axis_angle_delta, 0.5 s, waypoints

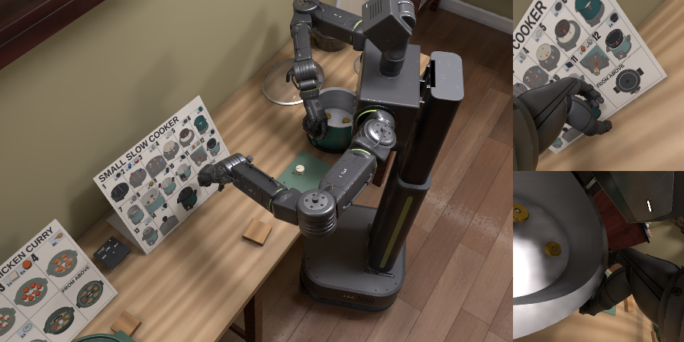R 248 12 108, 17 20 -96, -76 65 0, 71, tips 13 -3 104, 20 81 105, 6 81 106, -9 35 52, -19 34 47. L 520 291 104, -1 0 -100, -89 45 1, 34, tips 13 -16 104, 20 -62 106, 6 -63 105, -8 -34 55, -18 -33 50. Base. Camera 204 1169 1399, 12 -59 -80, -98 -20 0

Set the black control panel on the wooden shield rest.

right position: 0.6 0.0 2.5; gripper: 7.1; thumb: 0.0 0.0 0.0; index: 0.0 0.0 0.0; middle: 0.0 0.0 0.0; ring: 0.0 0.0 0.3; little: 0.0 0.0 0.2
left position: 0.0 0.0 0.0; gripper: 3.3; thumb: -0.1 0.0 0.0; index: 0.0 0.1 -0.1; middle: 0.0 0.0 0.0; ring: 0.0 0.0 0.0; little: 0.1 0.0 -0.1
base: 0.0 0.0 0.0
